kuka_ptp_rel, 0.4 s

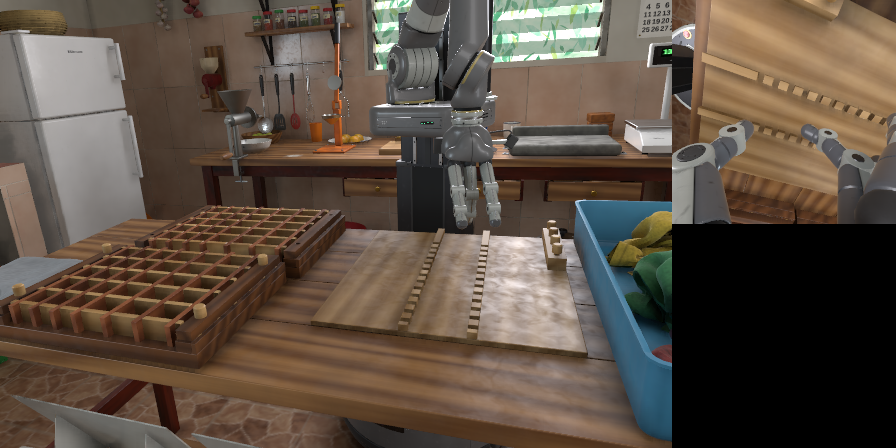R joints -57 32 -20 122 12 34 -19, 408 284 123, 0 -1 -100, 85 53 0, 62, tips 0 -52 176, 30 124 157, 0 33 178, -30 125 157. Torso joints 830. Base. Camera 1355 626 418, -78 -55 -30, -56 82 -6

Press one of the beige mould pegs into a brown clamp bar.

PTP_REL {A1 -14.39, A2 6.71, A3 -6.09, A4 -9.66, A5 5.11, A6 6.77, A7 26.35}
GRIP(36.2)
SET_thumb({thumb_x 0.0, thumb_y 14.7, thumb_z 0.1})
SET_middle({middle_x 0.0, middle_y -3.9, middle_z 0.1})
SET_torso({t1 0.9})
